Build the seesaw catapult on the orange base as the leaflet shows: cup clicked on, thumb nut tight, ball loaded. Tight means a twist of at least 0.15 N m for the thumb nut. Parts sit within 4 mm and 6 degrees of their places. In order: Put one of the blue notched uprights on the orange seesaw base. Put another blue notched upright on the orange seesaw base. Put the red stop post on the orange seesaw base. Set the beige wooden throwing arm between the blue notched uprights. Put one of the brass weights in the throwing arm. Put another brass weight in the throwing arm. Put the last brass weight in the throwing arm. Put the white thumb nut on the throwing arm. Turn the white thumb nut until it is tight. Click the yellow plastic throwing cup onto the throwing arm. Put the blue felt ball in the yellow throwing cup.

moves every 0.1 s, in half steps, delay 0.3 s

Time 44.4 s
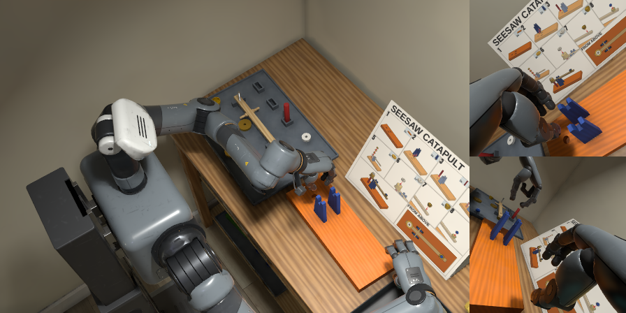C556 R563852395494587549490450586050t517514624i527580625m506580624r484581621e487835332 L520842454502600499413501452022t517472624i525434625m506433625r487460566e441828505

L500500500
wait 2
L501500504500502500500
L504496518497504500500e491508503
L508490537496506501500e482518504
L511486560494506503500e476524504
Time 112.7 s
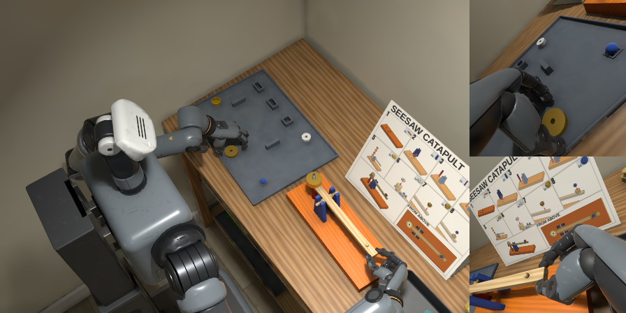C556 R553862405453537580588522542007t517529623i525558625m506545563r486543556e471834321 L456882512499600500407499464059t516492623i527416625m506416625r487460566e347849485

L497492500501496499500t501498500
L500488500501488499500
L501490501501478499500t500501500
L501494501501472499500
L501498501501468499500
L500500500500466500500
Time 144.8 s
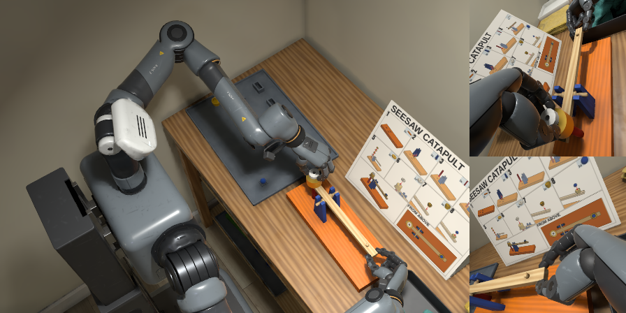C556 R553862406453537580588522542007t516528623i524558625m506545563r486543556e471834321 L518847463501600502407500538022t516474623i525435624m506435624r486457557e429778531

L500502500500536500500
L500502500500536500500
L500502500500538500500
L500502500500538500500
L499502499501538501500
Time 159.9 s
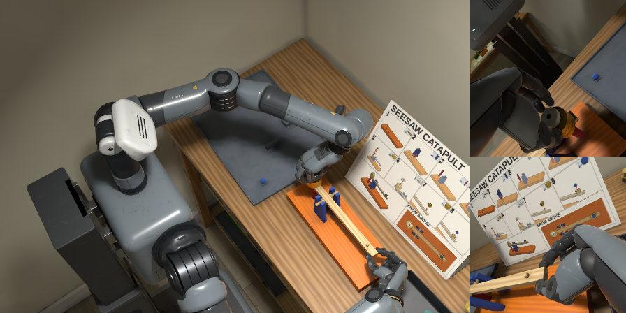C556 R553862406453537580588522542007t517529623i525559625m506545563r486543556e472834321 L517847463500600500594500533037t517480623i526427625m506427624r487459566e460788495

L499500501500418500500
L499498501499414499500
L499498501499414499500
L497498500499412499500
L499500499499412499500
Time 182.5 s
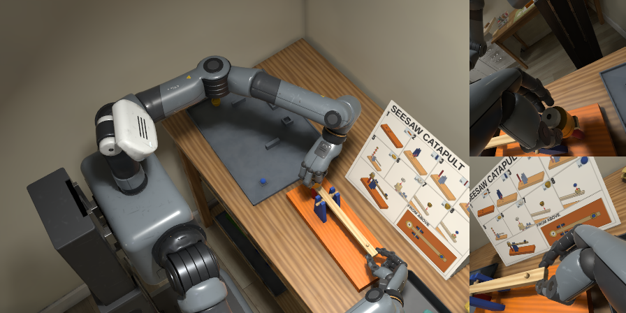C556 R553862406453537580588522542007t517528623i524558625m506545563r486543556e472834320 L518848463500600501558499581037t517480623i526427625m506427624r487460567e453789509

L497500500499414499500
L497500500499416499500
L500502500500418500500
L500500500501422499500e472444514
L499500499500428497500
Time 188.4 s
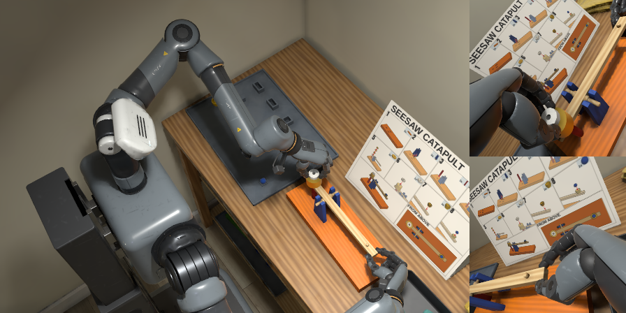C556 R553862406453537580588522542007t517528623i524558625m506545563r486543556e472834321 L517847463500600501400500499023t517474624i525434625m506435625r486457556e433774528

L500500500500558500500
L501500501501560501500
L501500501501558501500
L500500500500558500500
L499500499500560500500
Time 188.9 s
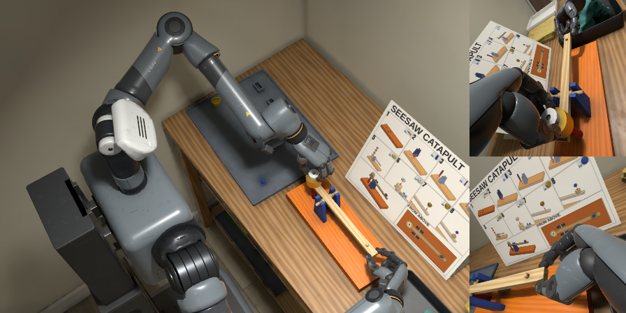C556 R553862406453537580588522542007t517528623i524558625m506545563r486543556e472834321 L517847463500600500415500553023t517474624i525434625m506435625r486457556e431767528

Rt503516495 L499500499499560501500
L499500499499560501500
L499500499501560501500
L499500499501560501500e536532474
L499500499501560501500
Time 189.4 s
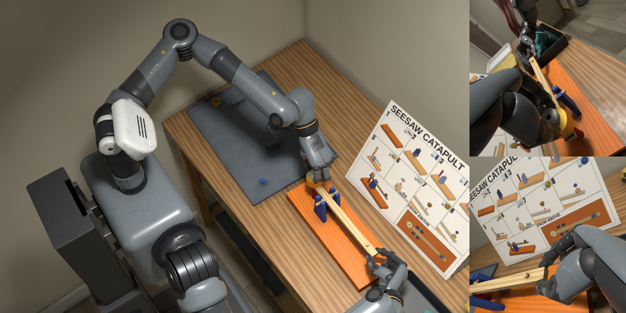C556 R553862406453537580588522542007t517528623i524558625m506545563r486543556e472834321 L518847463501600500456500590023t517474624i525435625m506435625r486457556e435775527

L500500500501560501500
L500500500500560500500
L499500499500560500500e542510457
L499500499501560501500
L500500500503560500500
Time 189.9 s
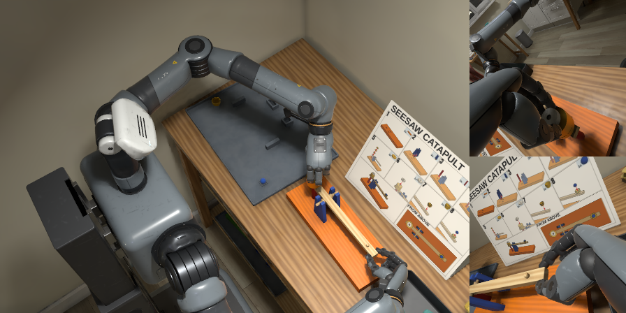C556 R553862406453537580588522542007t516529623i524558625m506545563r486543556e472834321 L518847463501600500511500599023t517474624i525435625m506436625r486457556e444785520

L500500500503560500500e537498444
L499500501503560500500
L497500500503558500500e529496444
Re500500503 L499500499503556500500
L500500500503552500500e520500455
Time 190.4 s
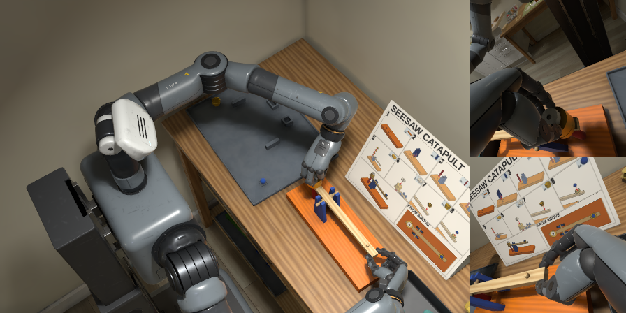C556 R553862406453537580588522542007t516529623i524558625m506545563r486543556e472834321 L518847463501600499563500578023t518474624i525434625m506436624r486457556e454787507

L499500501504544501500
L500500500504532501500
L500500500503520500500
L499500501501510499500t499490497m500503498
hold
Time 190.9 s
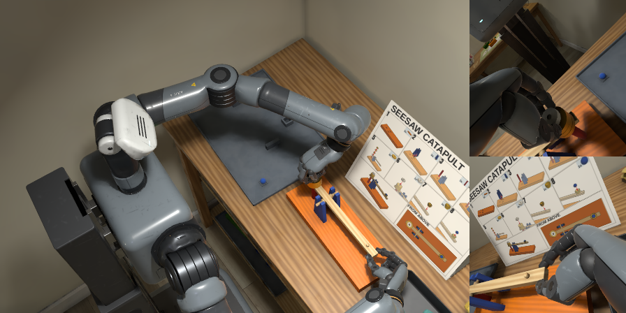C556 R553862405453537580588522542007t516528623i524558625m506545563r486543556e472834321 L517847463500600499592500538022t518474624i525434625m506436625r486457556e460787495

hold
L500500500501500501500
hold
hold
Lt500491498
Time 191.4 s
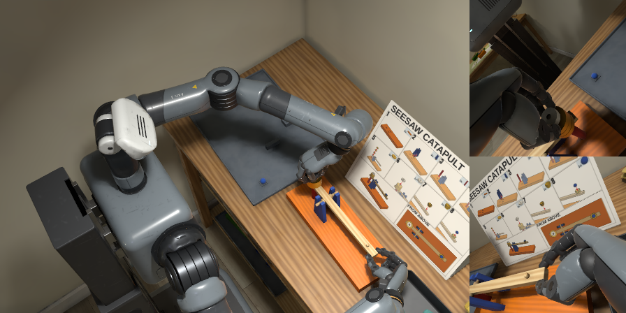C556 R553862406453537580588522542007t516528623i524558625m506545563r486543556e472834321 L517847463501600499596500529022t517473623i525434625m506435624r486457556e461787494

Lt500496499i500503499m500502499
Lt500501500i500499500m500499500
hold
Rt505516495 Lt500501500i500498500m500498500
Lt500502500i500498500m500498500
Lt500503500i500497500m500497500
Lt500505500i501494500m500494500r500501504
Lr500503506
Lt500502500r500502507
Li500500499r500501506
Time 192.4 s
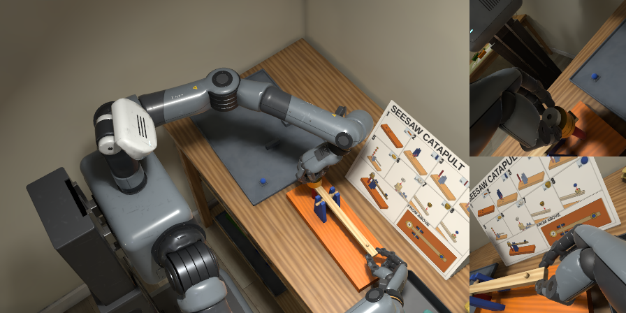C556 R553862406453537580588522542007t517528623i524558625m506545563r486543556e471834321 L517848463500600500596500529030t517477623i526430625m506431624r486457556e461787493

L499500501500496500500r500500504
L499500501500488500500
L500500500500474500500r500500501
L500498500500458500500r500500501e488494531
L499500501500442500500
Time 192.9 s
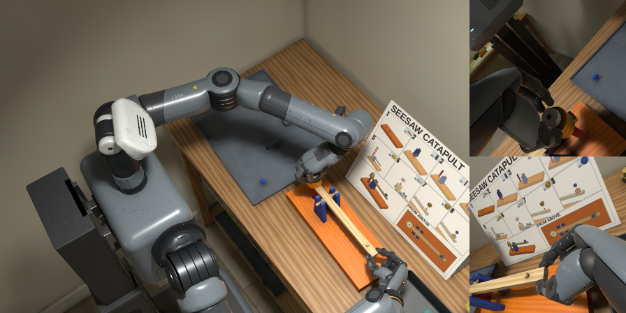C556 R553862406453537580588522542007t517528623i524558625m506545563r486543556e471834321 L517848463500600500595500532037t517480623i526427624m506427624r487460566e461787494

L499500501500428500500
L499500501499418499500e461492572
L499498501499414499500
L499498501500414500500
L499498501499412499500e441476569
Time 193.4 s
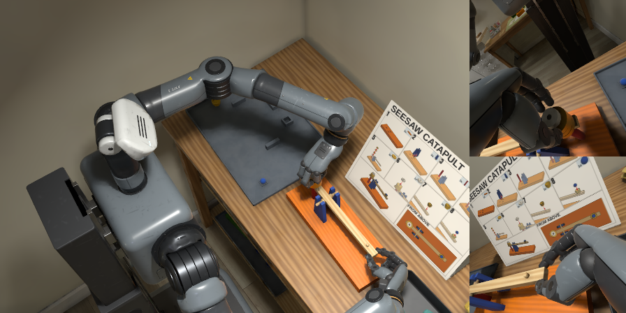C556 R553862406453536580588522542007t517528623i524558625m506545563r486543556e471834321 L518848463500600501566499575037t517480623i526427624m506427624r487460567e456787504

L499500501499412499500
L497500500499412499500e446458547
L499498499499416499500
L500498500499418499500e462426515
L500500500499428499500
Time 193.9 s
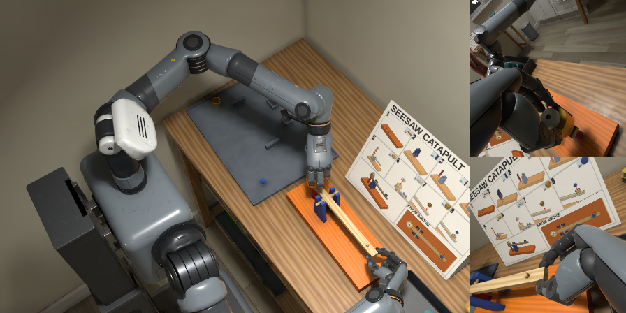C556 R553862406453537580588522542007t517528623i524558625m506545563r486543556e472834321 L518848463500600501489499599037t517480623i526427624m506427624r487460567e442781522

L499500499499442499500e490416479
L499500499501454499500
L500498500501458499500e500442472
L497500500500456500500e492488500
L497502500499448501500
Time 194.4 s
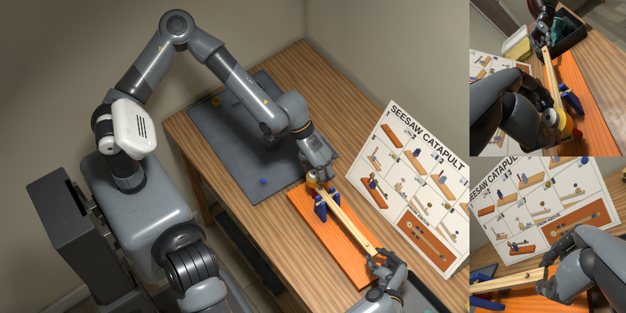C556 R553862406453537580588522542007t517528623i524558625m506545563r486543556e471834321 L518848463499600501429499571037t517480623i526427624m506427624r487460567e434762524

L500500503499442499500
L501498501500434497500
L501498499500422497500e516532502
L503498497500416500500
L501500499500414500500
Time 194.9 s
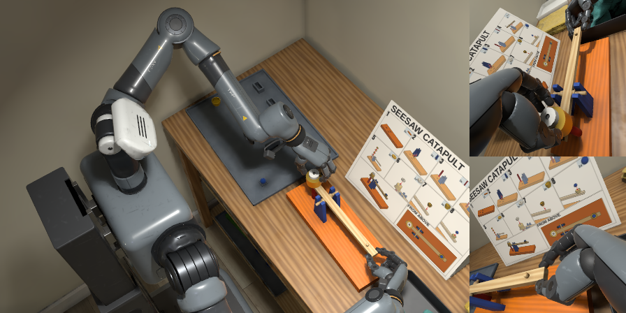C556 R553862406453537580588522542007t517528623i524558625m506545563r486543556e471834321 L517848463499600501404499529037t517480623i526427624m506427624r487460567e432760524

L500500500501412499500e550504457
L500500500501412499500
L499500499501414501500e553506443
L499502499501416501500
L500500497501422501500
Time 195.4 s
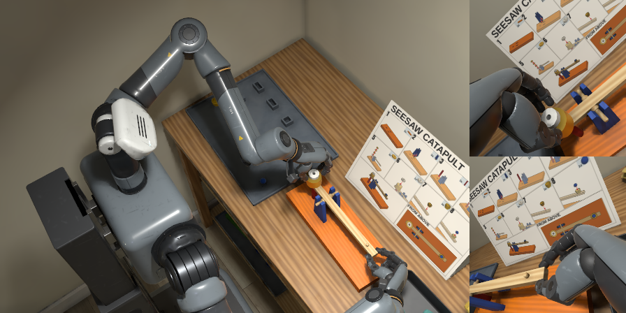C556 R553862406453537580588522542007t517528623i524558625m506545563r486543556e471834321 L518847463500600500413500451037t517480623i526427624m506427624r487460567e441765520

L499500499500434503500e535510452
L499500499501452501500
L499500499501468501500
L497500500501482501500
hold
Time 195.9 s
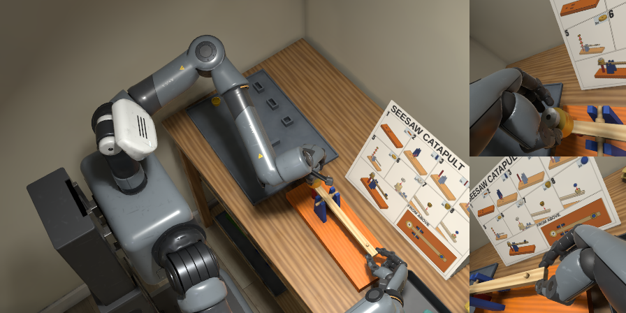C556 R553862406453537580588522542007t517528623i524558625m506545563r486543556e471834321 L518847463500600499466500406037t517480623i526427624m506427624r487460567e453768506

hold
L500500500
hold
Lt500496500i500503500m500504500
hold
Lt500496500i500503500m500504500
Lt500497500i500503500m500504500
Lt500497500m500504500
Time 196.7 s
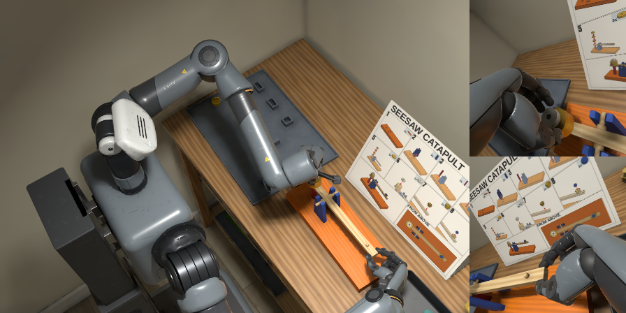C556 R553862406453537580588522542007t517528623i524558625m506545563r486543556e472834321 L517847463500600500477500403035t517479623i526427624m506428624r487460567e455769503

Lt500497500i500503500m500504500
Lt500496500i500503500m500499500
Lt500501500m500499500
Lt500498500i500499501m500501500
Lt501492498i500502499m500505499r500500498
Lt501489498i500503499m500506499r500500497
Li500505499r500500497
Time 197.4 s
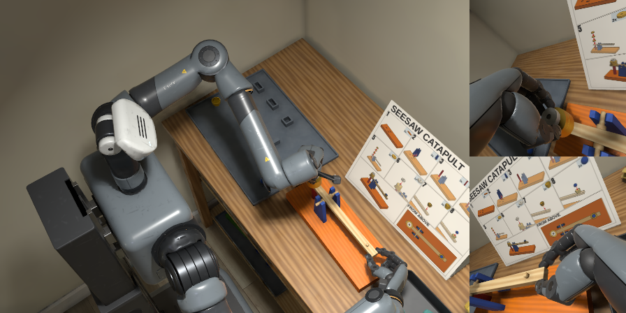C556 R553862406453537580588522542007t517528623i524558625m506545563r486543556e471834321 L517847463500600500477500403026t517475624i525433624m506432624r487460567e455769503

Lt501489497m500506498r500500497
Li500505499r500500497
Lt501487497i499507499m500507498r500500497
Lr500500497
Li499507498m500508497r500500497
Lt501486496
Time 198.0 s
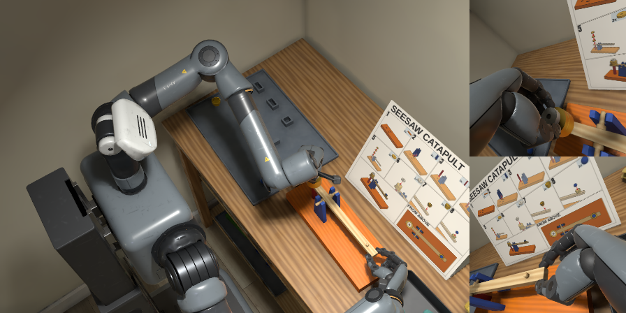C556 R553862406453537580588522542007t517528623i524558625m506545563r486543556e471834321 L517847463500600500477500403022t517472623i525433624m506434625r487460562e455769503

L500500500499504501500t501485496r500499498
L500500500499512501500
L499500501500520500500r500499499
L499500501501528499500t501484495i499507498r500499499
L500500500500534500500r500498499
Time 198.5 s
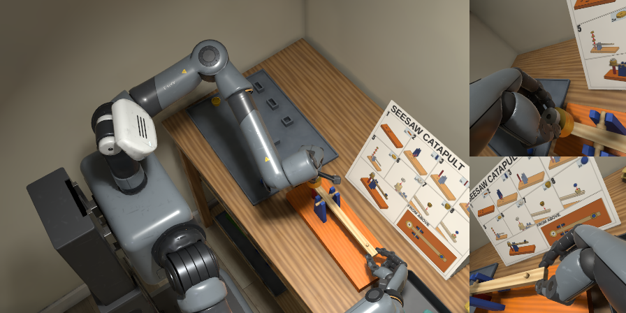C556 R553862406453537580588522542007t517528623i524558625m506545563r486543556e471834321 L517847463499600500476500403022t517472623i525434624m506435624r487460558e455769503

L501500501500538500500
L499500501499542499500t501484495i499508498m500508497e478486527
L499500501499544499500t501483495m500509497
L499500501500542500500
L500500500500542500500
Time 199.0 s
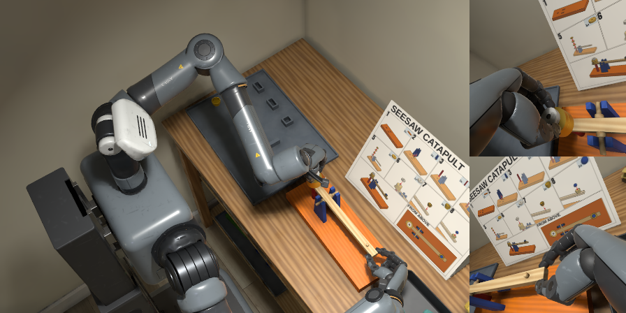C556 R553862406453537580588522542007t517528623i524558625m506545563r486543556e471834321 L518847463499600501450500413022t517472623i525433624m506435624r486457556e451768508

L500500500499542501500
L500500500499542501500
Rt503516496 L500500500499542499500e474494525
L500500500499544499500
L500500500500544500500
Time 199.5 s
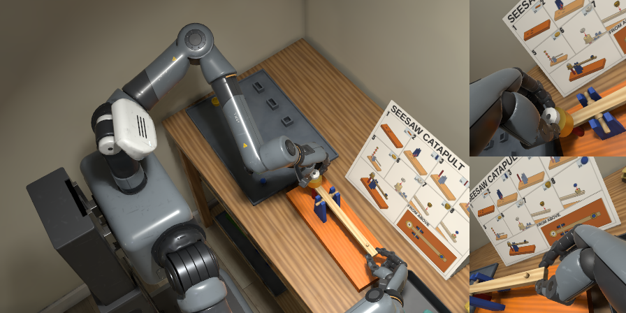C556 R553862406453537580588522542007t517528623i524558625m506545563r486543556e471834321 L517847463499600501419500441022t517472623i525434624m506435625r486457556e445766516

L500500500500542500500
L500500500499542501500
L500500500499542501500e477494517
L500500500499540499500
L500500500499536499500
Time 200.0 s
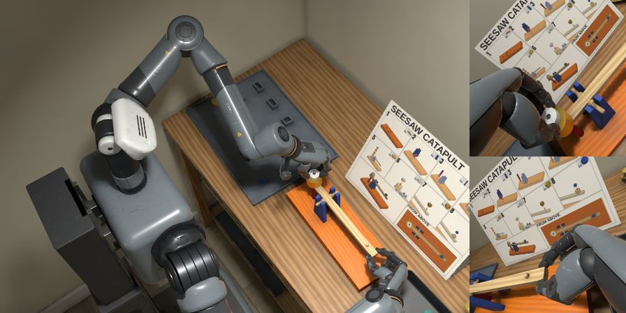C556 R553862406453537580588522542007t517528623i524558625m506545563r486543556e471834321 L517847463500600501402500479021t517472623i525434624m506435625r486457556e438765523

L500500500499532501500
L500500500499524501500e494488500
L500500500500514500500
L500500500500508500500
hold
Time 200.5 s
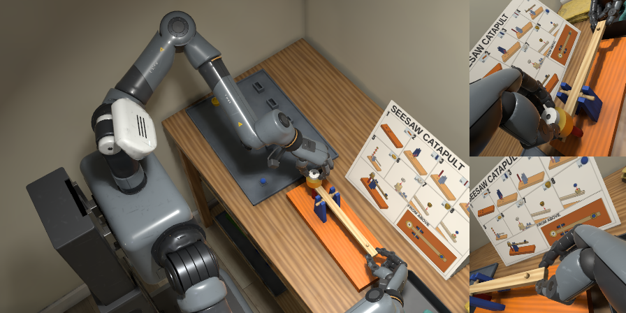C556 R553862406453537580588522542007t516528623i524558625m506545563r486543556e472834321 L517847463500600501401500515021t517472623i525434624m506435625r486457556e433764526

hold
L500500500500504500500
L500500500500510500500
L500500500500520500500
L500500500500530500500
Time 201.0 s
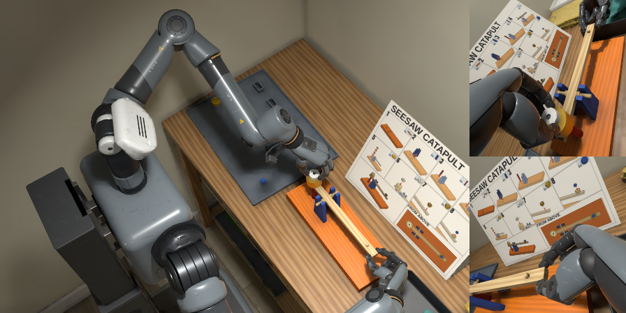C556 R553862406453537580588522542007t517528623i524558625m506545563r486543556e472834321 L517847463500600500403500523021t517472623i525434624m506435625r486457556e432763526

L500500500500536500500
L500500500501540501500
L501500499501542501500
L503500500500542500500e510494487
L501500499500542500500
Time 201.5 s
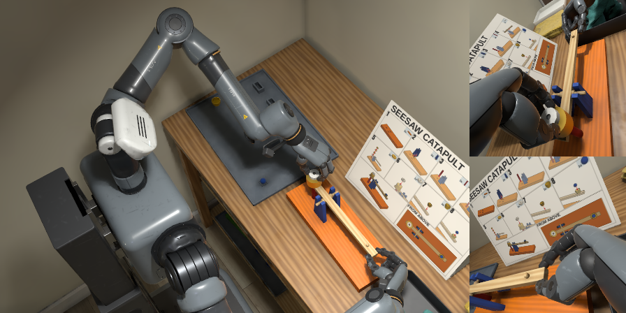C556 R553862406453537580588522542007t516528623i524558625m506545563r486543556e472834321 L517847463500600500410500544021t517472623i525434624m506435625r486457556e432759525

L497500500500542500500
L497500500499544501500
L499500499499544501500
L499500499501544501500
L499500499501544501500
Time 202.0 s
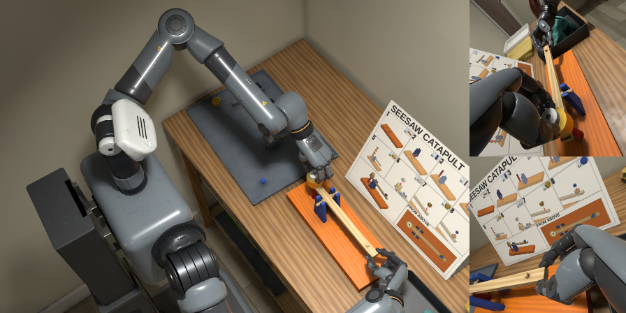C556 R553862405453537580588522542007t516528623i524558625m506545563r486543556e472834321 L518847463501600501434500575021t517473623i525434624m506435624r486457556e434761524

L500500500500542500500e518534493
L500500500500542500500
L499500499501538501500
L499498499500532503500
L500498500500524503500
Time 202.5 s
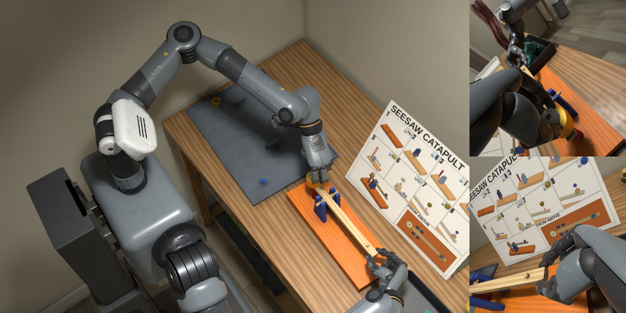C556 R553862405453537580588522542007t516528623i524558625m506545563r486543556e472834321 L517847463501600500470500595021t517473623i525434624m506435624r486457556e437775526

L500500500500516500500
hold
Rt505516495
hold
hold
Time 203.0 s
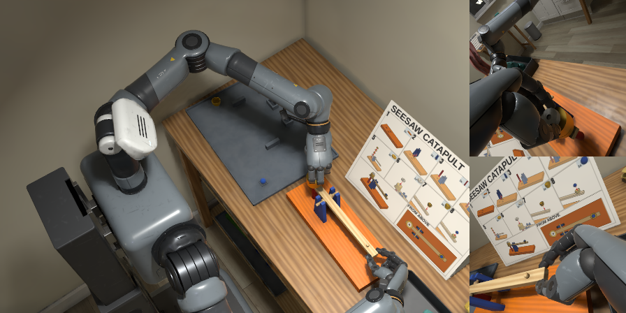C556 R554862405453537580588522542007t516528623i524558625m506545563r486543556e472834321 L518847463500600500496500600022t517473623i525434624m506435624r486457556e441780523

L499500499501504501500
L499500499501510501500
L500500500501520501500
L500500500500530500500e521504479
L499500499500536500500
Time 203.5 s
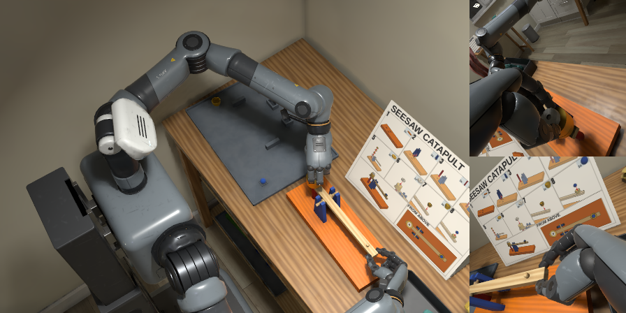C556 R553862405453537580588522542007t517528623i524558625m506545563r486543556e472834321 L517847463500600500499500600022t517473623i525434624m506436624r486457556e442781522

L499500499503540500500
L500500500503542500500
L500500500501544501500
L499500499501544501500
L499500499501542501500
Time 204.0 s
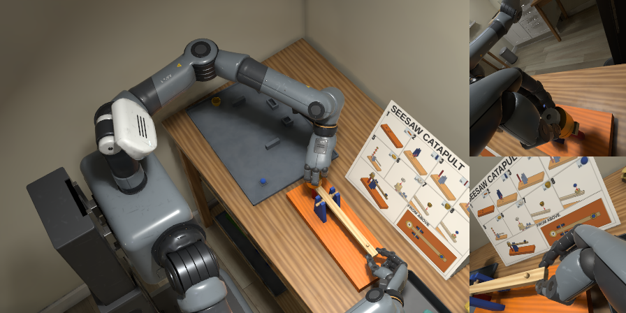C556 R553862405453537580588522542007t517528623i524558625m506545563r486543556e472834321 L517847463501600500530500595021t517473623i525434624m506436624r486457556e447783517

L500500500501542501500e526504464
L500500500501544499500
L500500500503544500500
L497500500501542501500
L497500500501542501500
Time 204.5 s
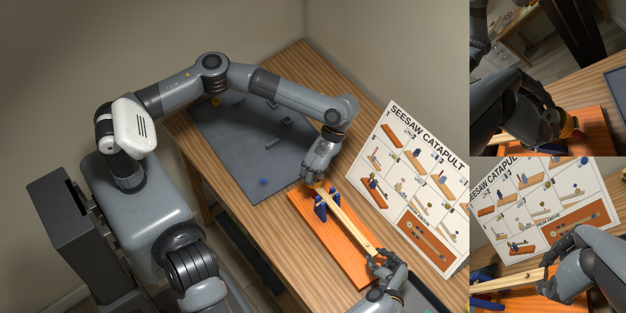C556 R553862405453537580588522542007t517528623i524558625m506545563r486543556e472834321 L517847463500600499566500576021t517473623i525434624m506436624r486457556e454786507

L499500501503542500500e517494463
L500500500503538500500
L500500500503534500500
L499500501501524501500
L499500501501514501500
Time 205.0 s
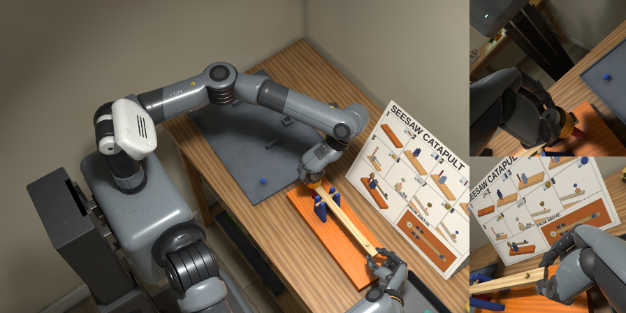C556 R553862406453537580588522542007t517528623i524558625m506545563r486543556e472834321 L517848463500600499590500544021t517473623i525434624m506436624r486457556e459786498

hold
L500500500501502499500
hold
hold
Lt501487497i500506499m500506498
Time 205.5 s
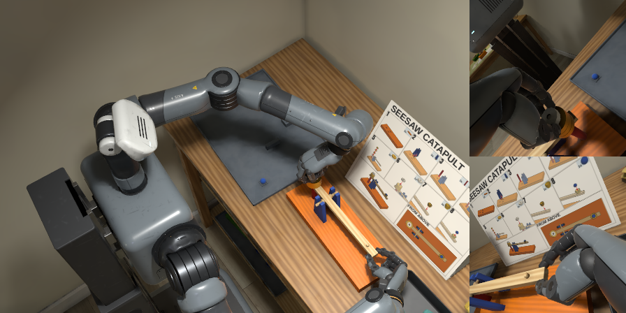C556 R553862405453537580588522542007t517528623i524558625m506545563r486543556e472835321 L517848463500600499596500529021t517473623i525434624m506436624r486457556e461786493

Lt500495499i500502499m500502499
Lt500501500i500499500m500499500
L499500501t500501500i500499500m500499500
Lt500502500i500498500m500498500
Lt499502500i500498500m500498500
Lt499505500i501494500m500493500r500501502
Lt499505500i500496500r500501505
Lt500503500r500501505
Lr500501505
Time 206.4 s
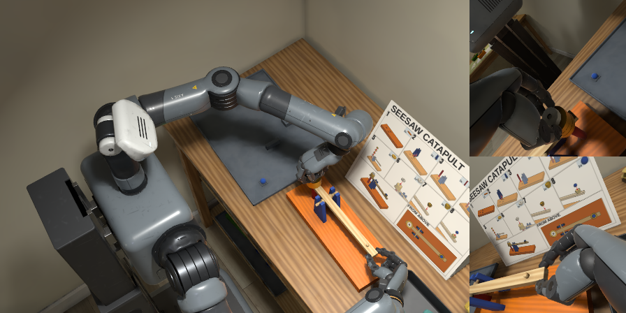C556 R553862406453537580588522542007t517528623i524558625m506545563r486543556e472835321 L517847463500600499596500529027t518476624i526431624m506433625r486457556e461786494

L500500503500498500500r500501505
L500500503500492500500i500499500r500501504
L499498501500482500500r500501503
L499498501500466500500
L500500500500450500500e487496535
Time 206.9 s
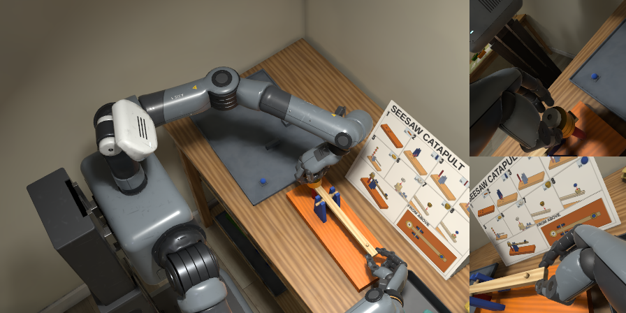C556 R553862406453537580588522542007t517528623i524558625m506545563r486543556e472835321 L517848463500600500596500529036t517480624i526427624m506427625r487459563e461786494

L500500500500434500500
L500500500500420500500
L499500501500412500500e454490576
L499498501499410499500
L499498501499410499500e444476571
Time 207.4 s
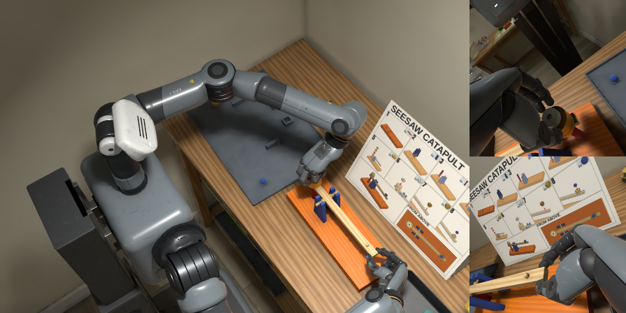C556 R553862406453537580588522542007t517528623i524558625m506545563r486543556e472834321 L517847463500600500577499564037t517480624i526426624m506427625r487460566e457786502

L499500501499410499500
L500498500499410499500
L499500499499410499500e446446539
L499500499499418499500
L499498499499426499500e475416497
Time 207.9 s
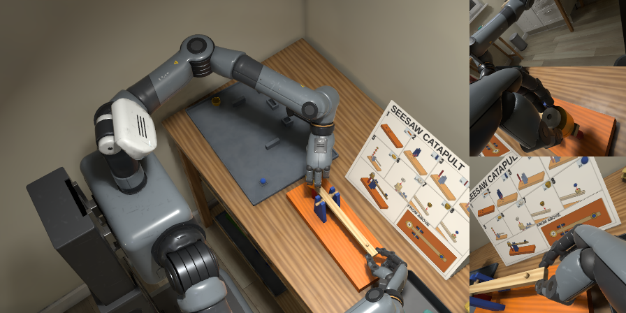C556 R553862406453537580588522542007t517528623i524558625m506545563r486543556e472834321 L518848463500600501502499600037t517480624i526426624m506427625r487460566e443781521

L500498497499436499500
L500498500500450497500e499406459
L500500503501460499500e505418453
L499500501500464500500e500456475
L496502499500464500500
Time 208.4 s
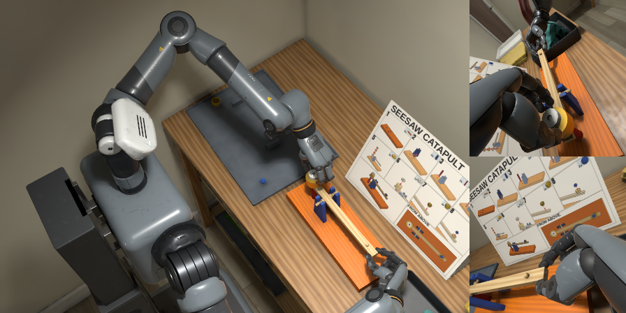C556 R553862406453537580588522542007t517528623i524558625m506545563r486543556e472834321 L518847463499600500434499575037t517480624i526426624m506427625r487460566e434761524

L496502499500452500500e484562546
L501500501500428500500
L504498504499412499500
L501496499500408497500
L501498496501410499500
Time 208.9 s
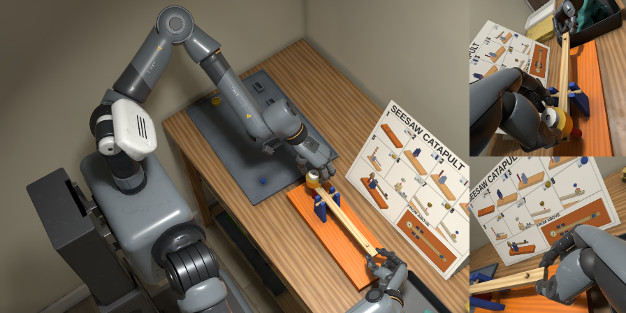C556 R553862405453536580588522542007t517528623i524558625m506545563r486543556e471834321 L517848463499600501410498543037t517480624i526426624m506427625r487460566e433757522

L501500499501412499500e549506461
L500502500501420499500
L500500500501434501500
L499500499501452501500
L499498499501468501500
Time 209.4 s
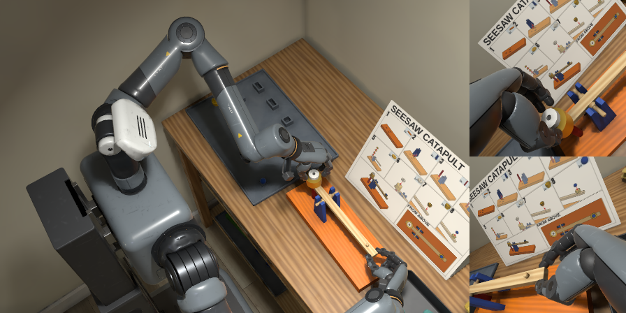C556 R553862406453537580588522542007t517528623i524558625m506545563r486543556e471834321 L518847463500600500408500461037t517480624i526426624m506427625r487460566e440766520

L499500499501484501500e512494483
L499500499500494500500
hold
hold
Lt500497500i500502500m500503500
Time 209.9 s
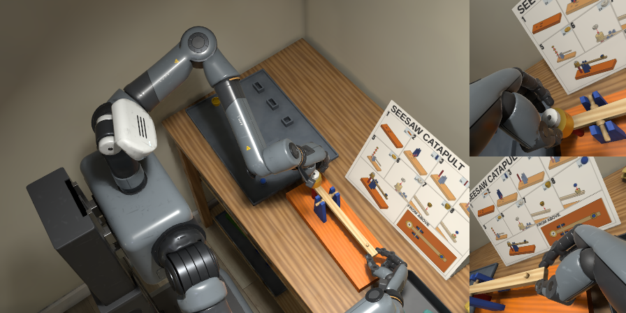C556 R553862406453537580588522542007t517528623i524558625m506545563r486543556e471834321 L517847463500600500431500427037t517480624i526426624m506427625r487460566e447767513

Lt500495500i500504500m500505500
Li500504500m500505500
Lt500496500i500504500m500505500
Lt500496500i500504500m500505500
Li500504500m500505500
Lt500501500i500504500m500500499
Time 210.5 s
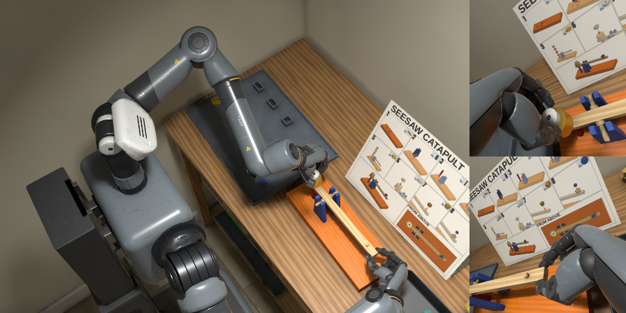C556 R553862406453537580588522542007t517528623i524558625m506545563r486543556e471834321 L517847463500600500432500427029t517476624i526430624m506431625r487460566e448767513

Li500505500
Lt500495499i500501500m500504499
Lt501487497i500503499m500507498r500500498
Lr500500497
Lt501487497i500505498m500507498
Lr500500497
